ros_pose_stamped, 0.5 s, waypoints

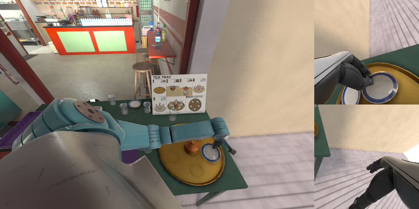R 383 -277 211, 0 0 -100, 100 0 0, 96, tips 15 -12 123, 21 106 124, 4 106 125. L 522 118 89, -14 0 -99, -99 3 14, 0, tips 15 -40 124, 21 -53 124, 4 -52 125. Base. Head 52 42. Camera 85 66 673, 46 59 -67, 79 -62 0
right_pose: {position: {x: 0.3829, y: -0.2766, z: 0.2107}, orientation: {x: 0.707, y: 0.707, z: 0.000, w: 0.000}}
right_gripper: {position: 0.0960}
right_thumb: {thumb_x: 0.0150, thumb_y: -0.0119, thumb_z: 0.1231}
right_index: {index_x: 0.0212, index_y: 0.1056, index_z: 0.1243}
right_middle: {middle_x: 0.0040, middle_y: 0.1061, middle_z: 0.1253}
left_pose: {position: {x: 0.5221, y: 0.1184, z: 0.0895}, orientation: {x: 0.693, y: -0.718, z: -0.051, w: 0.050}}
left_gripper: {position: 0.0000}
left_thumb: {thumb_x: 0.0145, thumb_y: -0.0402, thumb_z: 0.1240}
left_index: {index_x: 0.0208, index_y: -0.0527, index_z: 0.1241}
left_middle: {middle_x: 0.0038, middle_y: -0.0523, middle_z: 0.1248}
base: {forward: 0.0000, left: 0.0000, turn_left: 0.000}
head: {pan: 0.908, tilt: 0.733}

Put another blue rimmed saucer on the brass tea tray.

right_pose: {position: {x: 0.3829, y: -0.2767, z: 0.2107}, orientation: {x: 0.707, y: 0.707, z: 0.000, w: 0.000}}
left_pose: {position: {x: 0.5265, y: 0.1189, z: 0.0778}, orientation: {x: 0.693, y: -0.717, z: -0.051, w: 0.050}}
left_thumb: {thumb_x: 0.0145, thumb_y: -0.0492, thumb_z: 0.1210}
left_index: {index_x: 0.0203, index_y: -0.0489, index_z: 0.1223}
left_middle: {middle_x: 0.0047, middle_y: -0.0493, middle_z: 0.1238}
